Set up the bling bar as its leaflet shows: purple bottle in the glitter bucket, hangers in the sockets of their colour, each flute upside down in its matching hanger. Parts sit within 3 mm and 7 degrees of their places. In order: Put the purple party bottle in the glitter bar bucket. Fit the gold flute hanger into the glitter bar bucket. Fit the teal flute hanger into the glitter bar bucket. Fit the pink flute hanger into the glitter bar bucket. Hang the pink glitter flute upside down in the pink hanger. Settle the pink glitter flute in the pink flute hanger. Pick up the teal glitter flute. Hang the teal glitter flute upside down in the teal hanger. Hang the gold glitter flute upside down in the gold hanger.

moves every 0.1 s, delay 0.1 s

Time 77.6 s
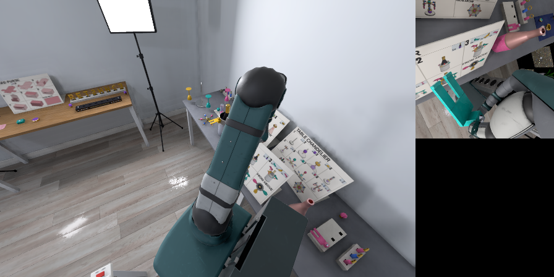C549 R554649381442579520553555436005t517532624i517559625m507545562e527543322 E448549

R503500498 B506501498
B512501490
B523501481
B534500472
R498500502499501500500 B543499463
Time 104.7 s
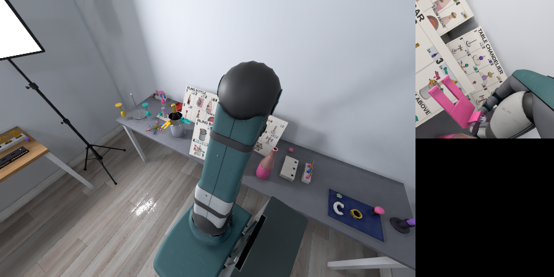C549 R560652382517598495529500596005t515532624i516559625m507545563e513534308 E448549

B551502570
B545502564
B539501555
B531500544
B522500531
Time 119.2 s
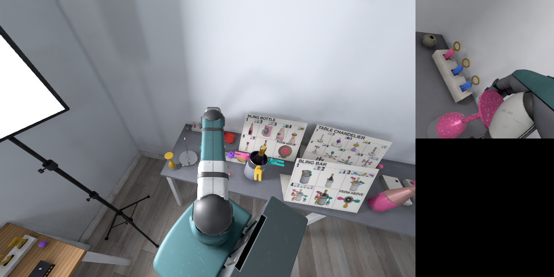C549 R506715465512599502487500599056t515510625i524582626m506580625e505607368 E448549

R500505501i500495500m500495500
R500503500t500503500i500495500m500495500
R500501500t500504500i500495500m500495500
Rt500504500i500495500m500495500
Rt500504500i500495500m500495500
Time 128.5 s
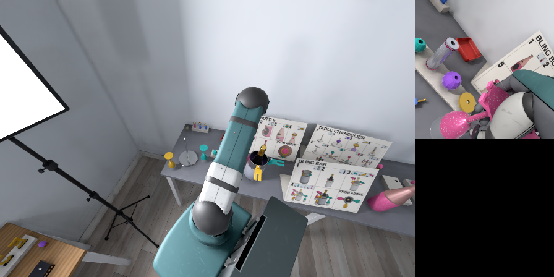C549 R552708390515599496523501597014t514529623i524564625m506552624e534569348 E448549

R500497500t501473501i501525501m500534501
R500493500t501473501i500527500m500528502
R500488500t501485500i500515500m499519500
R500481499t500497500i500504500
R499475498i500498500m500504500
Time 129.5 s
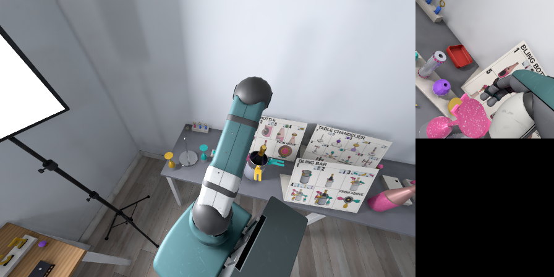C549 R552692390515599496523500597071t515504624i524589625m507590625e529555338 E448549

hold
hold
hold
R501507500
R501515500
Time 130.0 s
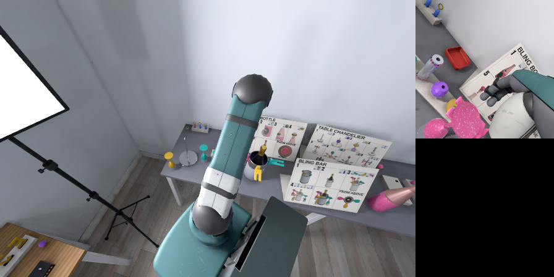C549 R552690390515599496523501597071t515504624i524589625m507590625e529555338 E448549

R500519500
R500519500
R500516500
R500514499
R500508499
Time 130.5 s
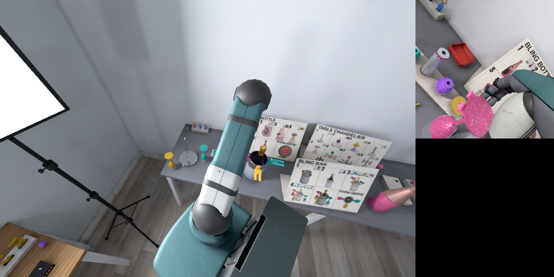C549 R552699390515599496523501597071t515504624i524589625m507590625e531562343 E448549

hold
R500500500
hold
R500501500t500505500i500494500m500495500
R499505500
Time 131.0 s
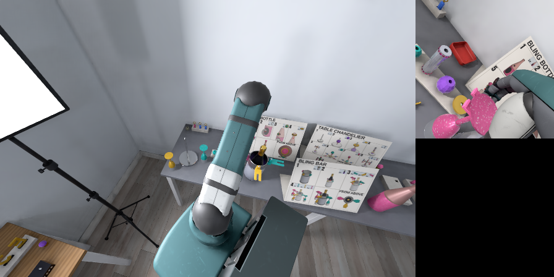C549 R552700390515599496523501597071t515504624i524589625m507589625e532562344 E448549

R499510500t500505500i500494500m500495500
R500513500t500505500i500495500m500495500
R501513501t500505500i500495500m500495500
R501511500i500495500m500495500
R500508500t500504500i500495500m500495500
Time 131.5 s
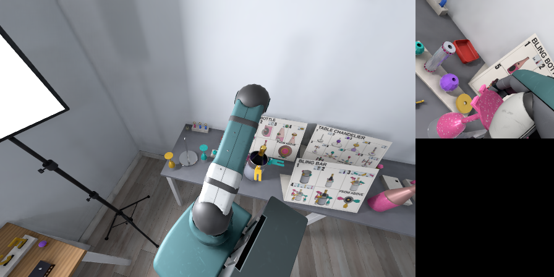C549 R552706390515599496523501597054t515512624i524580625m507581626e533567347 E448549

R500505500t500504500i500495500m500495500
Rt500504500i500495500m500495500
R500501500t500504500i500495500m500495500
Rt500504500i500495500m500495500
Rt500504500i500495500m500494500
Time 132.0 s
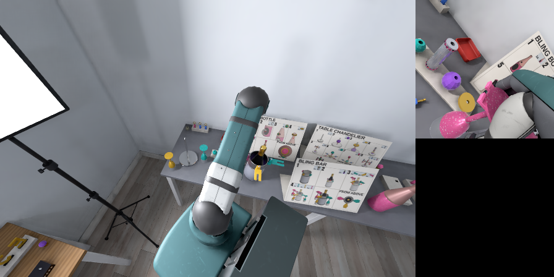C549 R552708390515599496523501597041t515517624i524572625m507573626e534569348 E448549

Rt500504500i500495500m500494500
Rt500505500i500495500m500494500
Rt500505500i500495500m500494500
Rt500505500i500501500m500494500
Rt500505500i500502500m500494500
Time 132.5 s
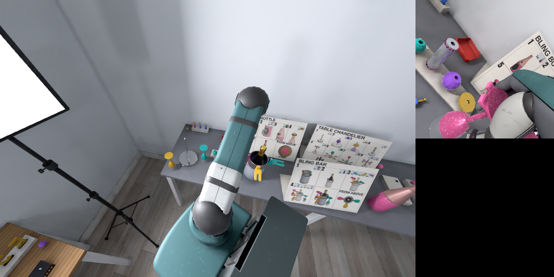C549 R552708390515599496523501597026t515523624i524565625m506564626e534569348 E448549

Rt500499500m500494500
Rm500494500
Rm500494500
Rm500494500
Rt500502500m500499499
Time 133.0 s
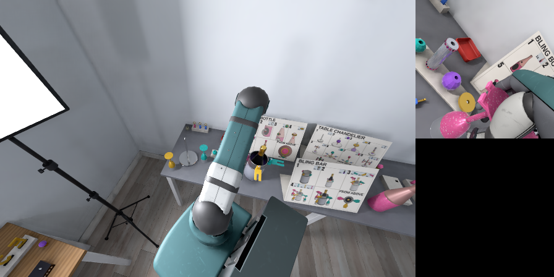C549 R552708390515599496523501597023t515523624i524568625m507555626e534569348 E448549

Rt500507499i499497499m500499498
Rt501510498i499496499m500498498
Rt500505499i500498499m500498499
Rt500503499i500498500m500498499
Rt500502500m499498499
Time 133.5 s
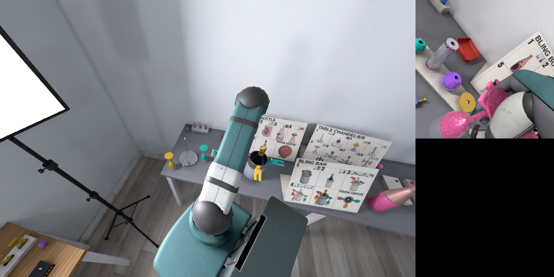C549 R552708390515599496523501597014t516529623i524565625m507553624e534569348 E448549

Rt500503500i500498500
R500499500t500504500i500497500m500497500
R500498500t500505499i500496499
R501497501t500505499m500497500
R501498503t500506499
R501500503
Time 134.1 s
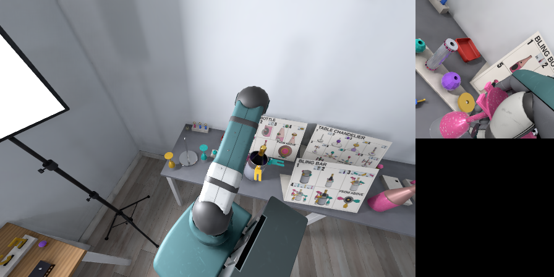C549 R552707391515599496523501597011t516531623i524562624m506551624e533568348 E448549

R500502501m500497498
R500502500
hold
R500501500t499506499i499498500m500498500
hold
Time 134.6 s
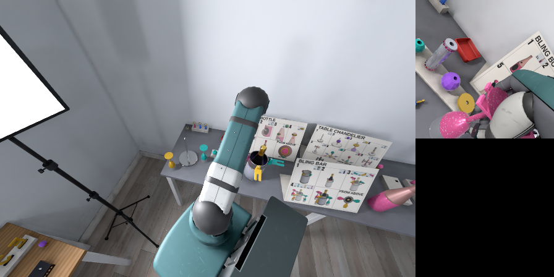C549 R552708391515599496523501597010t515531623i524562624m506550623e534569348 E448549

R500500500
hold
Rt501505499
Rt500502500i500499500m500499500
R500499500t500499500i500501500m500501500
Rt500497500i500503500m500503500
R500499500t500496500i500505500m500505500
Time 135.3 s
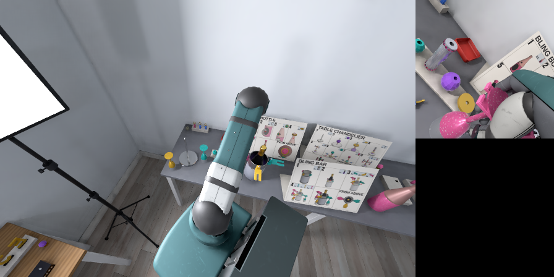C549 R552708391515599496523501597015t514528624i523564625m507553625e534569348 E448549

R500499500t500483500i500517500m501528500
R500497500t501469500i501532500m500537499
R500493500t501476500i500524500m500532499
R500488501t500490500i500509500m499514500
R500480501t500501500
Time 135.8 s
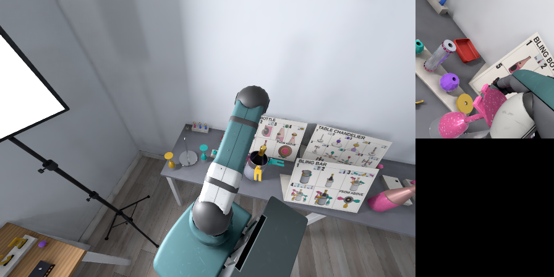C549 R552705391515599496523501597075t515501624i524593625m507590624e533566346 E448549

R500475501
R499473500
R499474499
R500477499
R500482499
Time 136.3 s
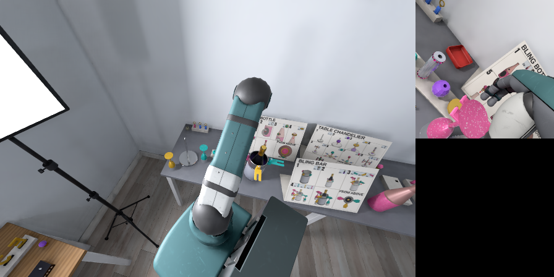C549 R552692391515599496523500597071t515504624i524590625m506590625e529556339 E448549

R500489499
hold
hold
hold
R491496506500496499500
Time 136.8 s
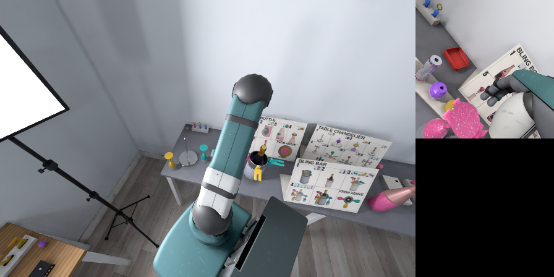C549 R552689391515599496523501597071t515504624i524590625m506590625e528554337 E448549

R481492513500491497500
R469491520500485495500
R459493524500482494500
R449499525501479494500
R443505525501478493500
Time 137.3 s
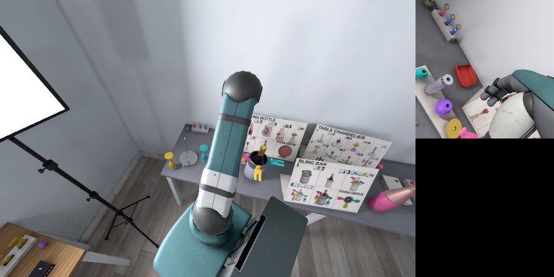C549 R536686401524597501497500600071t515504624i524590625m506590625e519553339 E448549

R442511523501478493500
R444514520502479493500
R448514516502481494500
R451513512502483495500
R457511509502485496500
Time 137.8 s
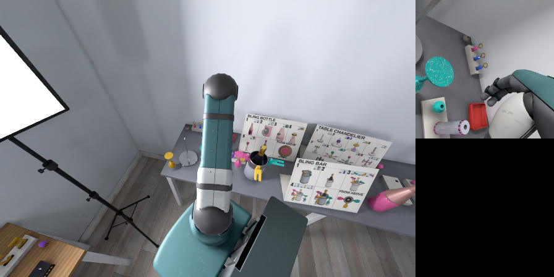C549 R511692411533594514462500593071t515504624i524590625m506590625e506559347 E448549

R463511506502487496500
R469508506502490497500
R475506504501492498500
R485504502
hold
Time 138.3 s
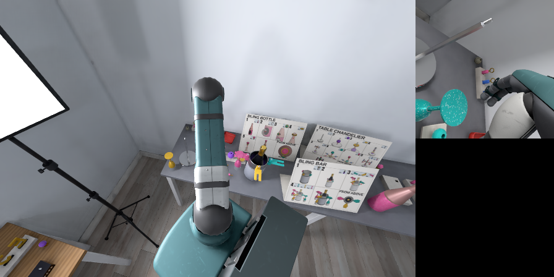C549 R497696414535591521447500585071t515504624i524590625m506590625e499563351 E448549

R498500500
hold
hold
hold
R501509501
R502517502
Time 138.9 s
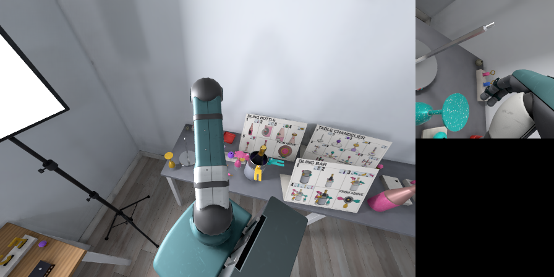C549 R497696414534592521447500585071t515504624i524590625m506590625e499564351 E448549

R501522501
R500521500
R500518499
R500515499
R500509499
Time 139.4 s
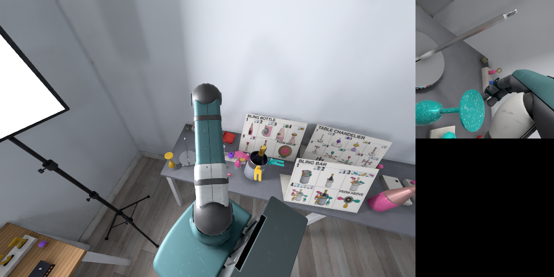C549 R497706414534591521448500585071t515504624i524590625m506590625e499572357 E448549

hold
hold
hold
R500505500t500506500i500495500m500495500
R500511500
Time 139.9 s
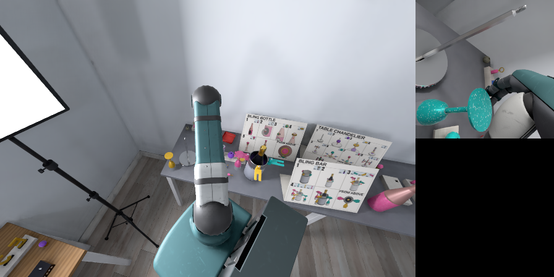C549 R497708414534591521448500585071t515504624i524590625m506590625e499574358 E448549

R500514500t500506500i500495500m500495500
R500513500t500505500i500495500m500495500
R500511500t500505500i500495500m500495500
R500508500t500504500i500495500m500495500
R500505501t500504500i500495500m500495500
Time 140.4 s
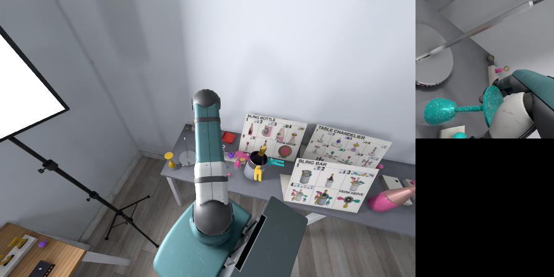C549 R497714414534592521448500585054t515513624i524581625m506581625e498579360 E448549

Rt500504500i500495500m500495500
R500501500t500504500i500495500m500495500
Rt500504500i500495500m500495500
Rt500504500i500495500m500495500
Rt500504500i500495500m500495500
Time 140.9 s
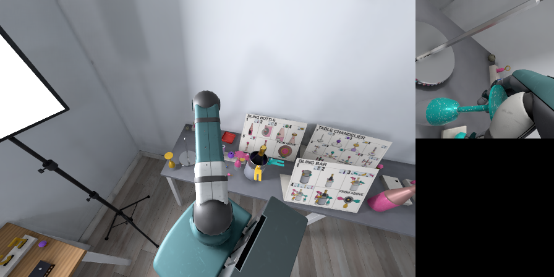C549 R497715414534591521448500585041t515518624i524574625m506574625e498580361 E448549

Rt500504500i500495500m500495500
Rt500504500i500495500m500495500
Rt500504500i500495500m500495500
Rt500504500i500495500m500495500
Rt500499500i500501500m500495500
